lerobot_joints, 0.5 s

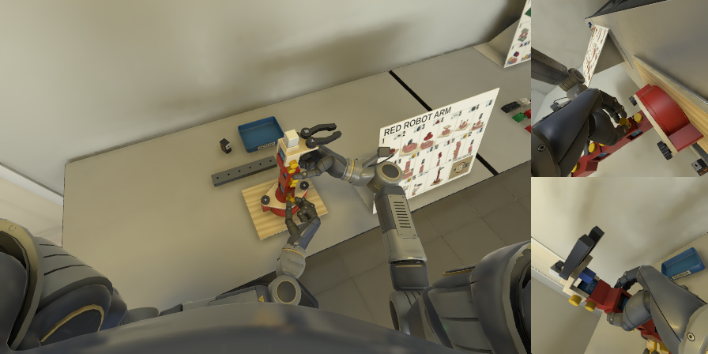R joints 77 17 -79 85 108 -76 -3, 400 -53 961, -40 91 1, 91 40 3, 42, tips 15 14 124, 24 71 125, 6 71 125, -10 43 56, -22 42 51. L joints -24 -10 -48 86 -96 -56 7, 343 -71 846, 94 34 -9, -33 94 8, 9, tips 15 -34 124, 25 -59 125, 6 -57 125, -10 -43 56, -22 -42 51. Torso joints 597. Base. Head 2 61. Camera 97 1 1440, 48 2 -87, 3 -100 0
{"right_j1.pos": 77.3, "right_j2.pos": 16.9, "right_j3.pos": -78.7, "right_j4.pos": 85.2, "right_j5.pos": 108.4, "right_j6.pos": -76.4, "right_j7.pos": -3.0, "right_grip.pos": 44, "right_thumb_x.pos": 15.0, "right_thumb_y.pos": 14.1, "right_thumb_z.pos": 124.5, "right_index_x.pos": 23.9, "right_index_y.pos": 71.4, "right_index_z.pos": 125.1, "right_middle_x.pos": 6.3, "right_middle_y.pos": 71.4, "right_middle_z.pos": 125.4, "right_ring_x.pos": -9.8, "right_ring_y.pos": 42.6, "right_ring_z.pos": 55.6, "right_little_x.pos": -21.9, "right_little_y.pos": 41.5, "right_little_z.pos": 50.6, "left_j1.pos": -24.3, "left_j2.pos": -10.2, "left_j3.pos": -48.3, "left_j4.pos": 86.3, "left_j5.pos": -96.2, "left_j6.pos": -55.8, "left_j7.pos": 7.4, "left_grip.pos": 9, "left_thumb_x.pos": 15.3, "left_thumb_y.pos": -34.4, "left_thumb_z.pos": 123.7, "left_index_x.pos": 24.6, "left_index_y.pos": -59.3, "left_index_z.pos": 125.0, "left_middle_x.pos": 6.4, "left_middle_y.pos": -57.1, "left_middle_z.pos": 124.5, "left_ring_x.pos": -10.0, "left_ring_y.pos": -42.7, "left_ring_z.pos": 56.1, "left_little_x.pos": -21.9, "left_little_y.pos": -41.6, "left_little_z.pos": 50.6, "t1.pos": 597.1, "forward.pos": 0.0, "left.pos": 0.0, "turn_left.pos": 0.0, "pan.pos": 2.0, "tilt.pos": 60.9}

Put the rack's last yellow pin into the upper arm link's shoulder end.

{"right_j1.pos": 77.2, "right_j2.pos": 16.9, "right_j3.pos": -78.5, "right_j4.pos": 85.0, "right_j5.pos": 108.6, "right_j6.pos": -76.5, "right_j7.pos": -3.3, "right_grip.pos": 29, "right_thumb_x.pos": 16.8, "right_thumb_y.pos": 53.1, "right_thumb_z.pos": 113.5, "right_index_x.pos": 21.7, "right_index_y.pos": 52.1, "right_index_z.pos": 119.6, "right_middle_x.pos": 5.4, "right_middle_y.pos": 53.3, "right_middle_z.pos": 118.5, "right_ring_x.pos": -9.9, "right_ring_y.pos": 42.8, "right_ring_z.pos": 55.3, "right_little_x.pos": -21.6, "right_little_y.pos": 41.5, "right_little_z.pos": 50.6, "left_j1.pos": -24.0, "left_j2.pos": -10.5, "left_j3.pos": -46.7, "left_j4.pos": 86.5, "left_j5.pos": -96.7, "left_j6.pos": -53.9, "left_j7.pos": 7.6, "left_grip.pos": 0, "left_thumb_x.pos": 17.7, "left_thumb_y.pos": -49.5, "left_thumb_z.pos": 118.6, "left_index_x.pos": 21.7, "left_index_y.pos": -48.0, "left_index_z.pos": 120.8, "left_middle_x.pos": 5.9, "left_middle_y.pos": -53.1, "left_middle_z.pos": 122.6, "left_ring_x.pos": -10.1, "left_ring_y.pos": -43.0, "left_ring_z.pos": 56.0, "left_little_x.pos": -21.5, "left_little_y.pos": -41.6, "left_little_z.pos": 50.5, "t1.pos": 597.0, "forward.pos": -0.1, "left.pos": -0.1, "turn_left.pos": 0.0, "pan.pos": 2.0, "tilt.pos": 60.9}
